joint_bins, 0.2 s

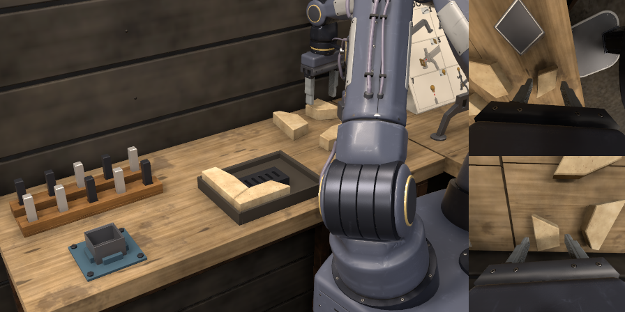R joints 4 53 1 56 -22 70 3, 625 -271 58, 0 0 -100, -1 100 0, 72. L joints -61 56 -20 90 4 51 105, 372 -131 48, 0 0 -100, -87 49 0, 57. Torso joints 455. Base. Camera -380 748 644, 71 -52 -47, -60 -80 -3

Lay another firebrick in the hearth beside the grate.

128 128 128 128 128 128 128 167 129 131 128 129 128 124 127 132 128 128 128 128
